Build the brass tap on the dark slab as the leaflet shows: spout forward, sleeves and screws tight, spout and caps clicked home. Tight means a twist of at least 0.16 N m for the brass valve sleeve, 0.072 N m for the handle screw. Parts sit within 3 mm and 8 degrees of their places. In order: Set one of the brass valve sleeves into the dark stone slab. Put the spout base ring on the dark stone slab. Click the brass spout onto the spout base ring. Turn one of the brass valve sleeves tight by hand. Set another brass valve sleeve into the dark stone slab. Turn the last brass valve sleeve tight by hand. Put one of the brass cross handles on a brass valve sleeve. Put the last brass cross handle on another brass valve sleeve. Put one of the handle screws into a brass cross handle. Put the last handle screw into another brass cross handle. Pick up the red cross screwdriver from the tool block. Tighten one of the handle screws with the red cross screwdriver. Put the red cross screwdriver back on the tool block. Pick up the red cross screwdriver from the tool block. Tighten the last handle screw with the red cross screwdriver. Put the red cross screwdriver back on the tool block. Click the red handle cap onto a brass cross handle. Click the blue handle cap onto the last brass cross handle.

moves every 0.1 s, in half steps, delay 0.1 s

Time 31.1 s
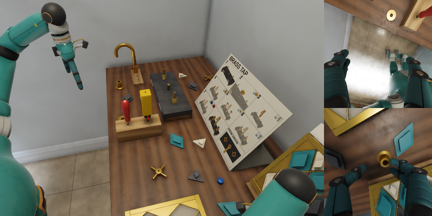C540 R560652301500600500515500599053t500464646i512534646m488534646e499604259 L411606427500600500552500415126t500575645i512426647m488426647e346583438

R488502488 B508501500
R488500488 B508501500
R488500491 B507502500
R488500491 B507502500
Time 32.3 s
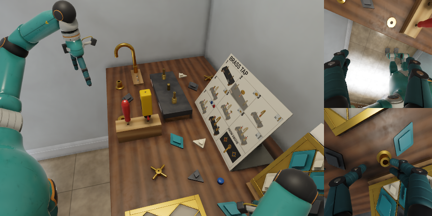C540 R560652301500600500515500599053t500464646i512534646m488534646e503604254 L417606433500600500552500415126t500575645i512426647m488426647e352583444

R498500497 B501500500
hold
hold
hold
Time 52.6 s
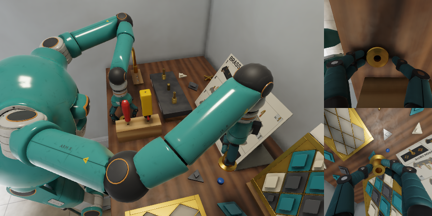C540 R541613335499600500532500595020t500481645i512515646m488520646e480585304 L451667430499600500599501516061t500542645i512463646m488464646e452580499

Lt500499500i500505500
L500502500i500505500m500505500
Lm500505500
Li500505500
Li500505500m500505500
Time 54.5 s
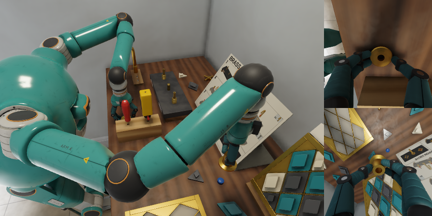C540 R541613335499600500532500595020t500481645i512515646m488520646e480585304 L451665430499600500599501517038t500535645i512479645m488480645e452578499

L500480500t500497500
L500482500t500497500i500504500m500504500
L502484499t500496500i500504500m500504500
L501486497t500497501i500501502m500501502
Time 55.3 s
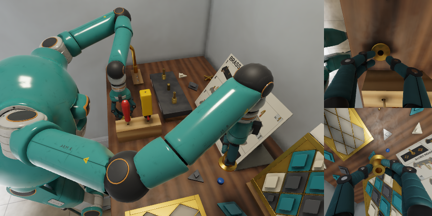C540 R541613335499600500532500595020t500481645i512515646m488520646e480585304 L450660430499600500599501517020t500525646i512487647m488488647e450574500

Lt500495500i500505500m500505500
Lt500495500i500505500m500505500
Lt500495500i500505500m500505500
Lt500495500
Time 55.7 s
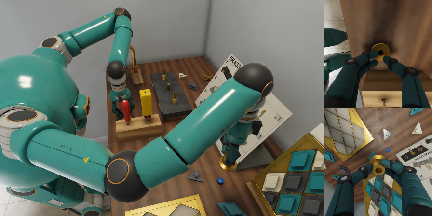C540 R541613335499600500532500595020t500481645i512515646m488520646e480585304 L450660430499600500599501517008t500519646i512493647m488494647e450574500

Lt500495500
Lt500495500
hold
Lt500508504i500489504m500489504
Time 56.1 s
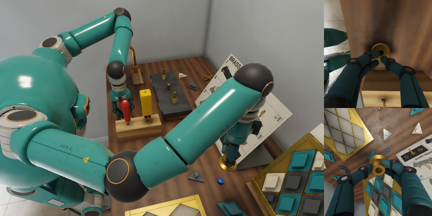C540 R541613335499600500532500595020t500481645i512515646m488520646e480585304 L450660430499600500599501517001t500513646i512496647m488496647e450574500

Lt500526506i500468506m500471506
Rt500523490i500483493 Lt500545504i500445503m500449504
Lt500548498i500448498m500451499
Lt500535495i500465496m500465497
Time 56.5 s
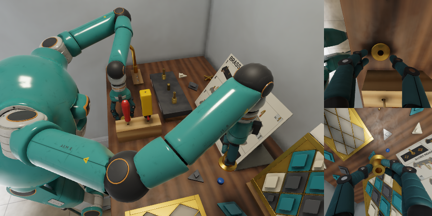C540 R541613335499600500532500595020t500480645i512514646m488520646e480585304 L450660430499600500599501517086t500554651i512449653m488452653e450574500

Lt500520495i500477494m500475494
Lt500510497m500484496
Lt500506498m500490497
Lt500498499i500502499m500500498
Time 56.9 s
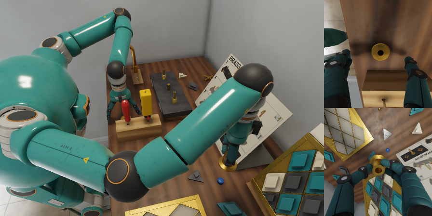C540 R541613335499600500532500595020t500480645i512514646m488520646e480585304 L450660430499600500599501517126t500574646i512427647m488427648e450574500

Lt500497501i500502501m500502500
L501502502t500497499i500503499m500503499
L504506502t500491499i500509499m500509499
L504508502t500497500i500501500m500501500
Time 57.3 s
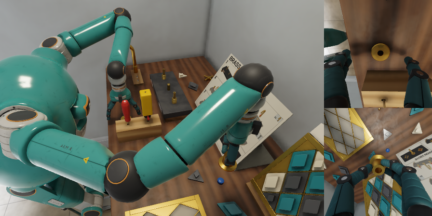C540 R541613335499600500532500595020t500480645i512514646m488520646e480585304 L451660430499600500599501517120t500569646i512432647m488432647e450574500

L504508502t500494501i500503501m500504501
L504508502501500497500t500497500i500505500m500505500
L504508502t500491499i500510499m500510499
L503506501t500492499i500509499m500509499
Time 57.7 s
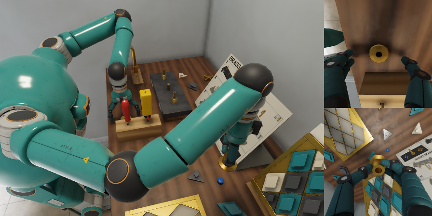C540 R541613335499600500532500595020t500480645i512514646m488520646e480585304 L452662431500600500599500517105t500562646i512439647m488440647e451576500

L503506501t500492499i500510499m500510499
L503504501t500494500i500511500m500512500
L501502502t500495500i500512500m500512499
Lt500494500i500512495m500512494
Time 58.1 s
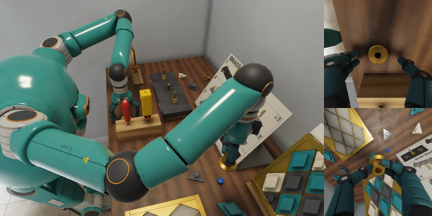C540 R541613335499600500532500595020t500480645i512514646m488520646e480585304 L452663431500600500599500517084t500554646i512452647m488453646e451576500

Lt500493499i500506498m500505497
Lt500492498i500505494m500504495
Lt500491494
Lt500502501i500501499m500502499
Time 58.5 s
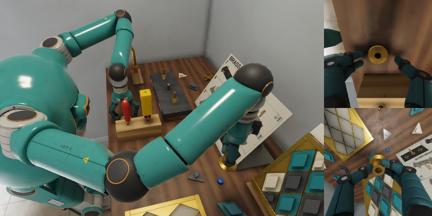C540 R541613335499600500532500595020t500480645i512514646m488520646e480585304 L452663431500600500599500516066t500544643i512461641m488461641e451576500

Lt500502502i500501500m500502499
Lt500504504i500496503m500496503
Lt500515503i500484506m500487506
Lt500525501i500474506m500471507
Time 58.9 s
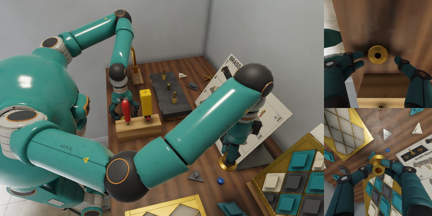C540 R541613335499600500532500595020t500480645i512514646m488520646e480585304 L452663431500600500599500517077t500550647i512455644m488456644e451576500

Lt500523500i500475504m500472504
Li500485501m500483501
Lt500506499i500492499m500492499
Lt500504499i500495499m500496499
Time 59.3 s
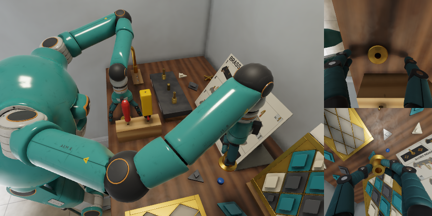C540 R541613335499600500532500595020t500480645i512514646m488520646e480585304 L452663431500600500599500517126t500573647i512430648m488429648e451576500

Lt500503499i500496499
Lt500496499i500504499m500504499
L500502500t500487500i500511500m500511500
L500504500i500511500m500511500
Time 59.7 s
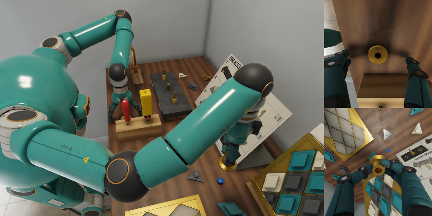C540 R541613335499600500532500595020t500480645i512514646m488520646e480585304 L452663431500600500599500516120t500570646i512433647m488432647e451576500

L499506498t500490499i500511499m500511499
L499508498t500493499i500510499m500511499
L499510498t500494500i500511500m500511500
L499510498t500494500i500512500m500512500
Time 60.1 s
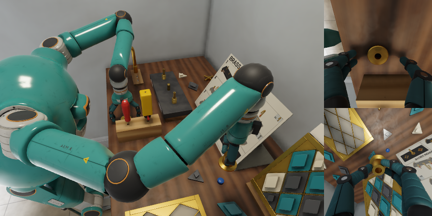C540 R541613335499600500532500595020t500480645i512514646m488520646e480585304 L452665431500600500599500517095t500558645i512446646m488446646e451578499

L500510500t500493500i500513500m500513500
L500508500t500492500i500511500m500511500
L500508500t500492500i500505500m500505500
L500508500t500491500i500504500m500504500
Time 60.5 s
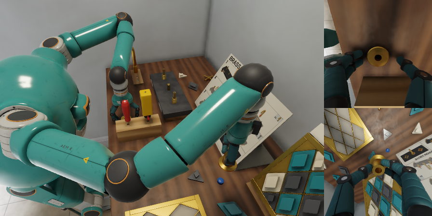C540 R541613335499600500532500595020t500480645i512514646m488520646e480585304 L452667431500600500599500516074t500550646i512459647m488459647e452579499

L500508500t500491500i500502500m500502500
Lt500499500i500504500m500504500
L502506499500500500500t500490499i500512499m500512499
Lt500484498i500516498m500516498
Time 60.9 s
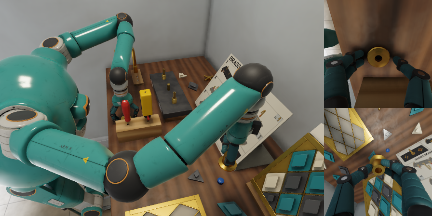C540 R541613335499600500532500595020t500480645i512514646m488520646e480585304 L452667430499600500599501516064t500543645i512462646m488462646e452580499

Li500513499m500513499
Li500512499m500512499
Lt500491499i500512499m500510499
L499506503t500482496i500518497m500515497
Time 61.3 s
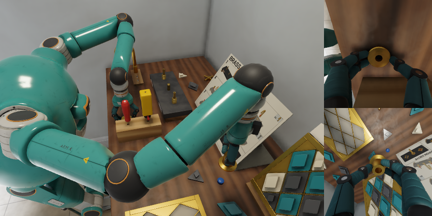C540 R541613335499600500532500595020t500480645i512514646m488520646e480585304 L452667430500600500599500516045t500535645i512472646m488474645e452580499

Lt500475493i500521495m500518495
Lt500474492i500521494m500518495
Lt500472491i500523493m500520494
hold
Rt500525489i500485494 Lt500473492
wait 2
L501504502
L501500502
L501496502
